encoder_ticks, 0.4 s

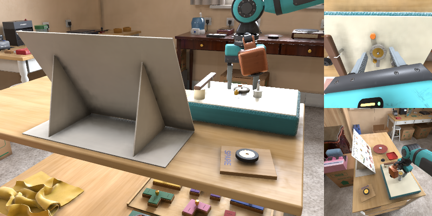R joints 2 0 106 0 74 -100, 648 -25 84, 0 0 -100, -99 -13 0, 63. Camera 604 861 341, 30 -88 -36, -95 -32 -2
2076,2048,3251,2047,2892,913,63

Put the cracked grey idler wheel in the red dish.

2077,2049,3256,2049,2886,912,63
